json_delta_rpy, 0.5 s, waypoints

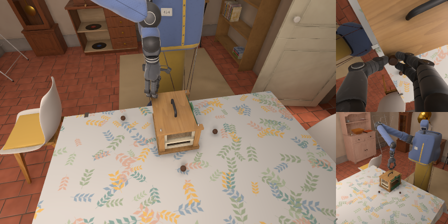R 597 -183 200, -1 0 -100, 90 -43 -1, 15, tips 0 -20 176, 15 18 177, -15 18 177. Base. Camera 1288 -224 785, -67 11 -73, 16 99 0

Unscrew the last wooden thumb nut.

{"arm": {"position": {"x": 0.3, "y": 0.4, "z": 1.5}, "rotation": {"roll": 0.1, "pitch": 0.0, "yaw": 5.5}, "grip": 0.20, "thumb": {"thumb_x": 0.0, "thumb_y": -7.5, "thumb_z": 0.1}, "index": {"index_x": 0.0, "index_y": 8.3, "index_z": 0.2}, "middle": {"middle_x": 0.0, "middle_y": 8.8, "middle_z": 0.4}}, "base": {"forward": 0.0, "left": 0.1, "turn_left": 0.0}}
